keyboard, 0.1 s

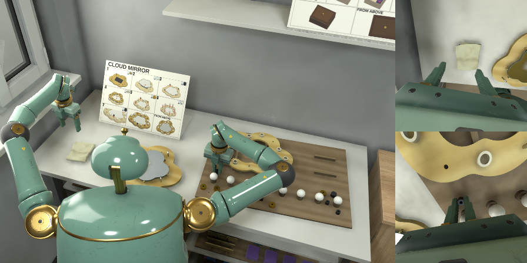R 106 1133 1089, 0 100 0, 92 0 -40, 14. L -518 1022 1226, 1 100 0, 92 0 -40, 70. Base. Camera 1163, 1 65 76, 100 -2 0

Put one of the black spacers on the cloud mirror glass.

R> r9 x14
